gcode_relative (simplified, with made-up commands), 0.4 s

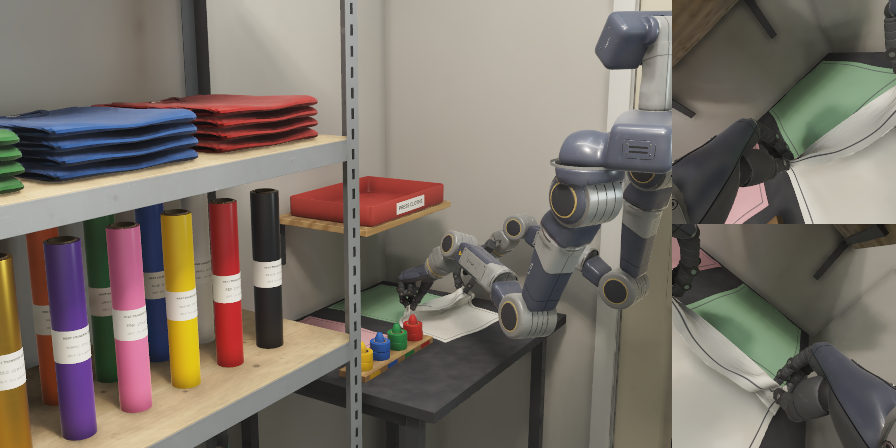R 574 -253 816, 17 0 -99, 99 1 17, 0, tips 17 42 122, 24 57 126, 4 54 125, -10 43 56, -22 42 51. L 600 -45 818, 18 -3 -98, -97 17 -18, 0, tips 12 -52 123, 22 -61 126, 6 -65 123, -10 -43 56, -22 -42 51. Base. Camera -461 1659 1490, 59 -77 -22, -80 -61 -2

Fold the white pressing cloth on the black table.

T1 G91 G1 X-26.5 Y5.0 Z-10.3 A-0.2 B3.5 C0.0 S0.0
T2 G91 G1 X-29.8 Y3.5 Z-9.1 A0.4 B3.8 C0.0 S0.0
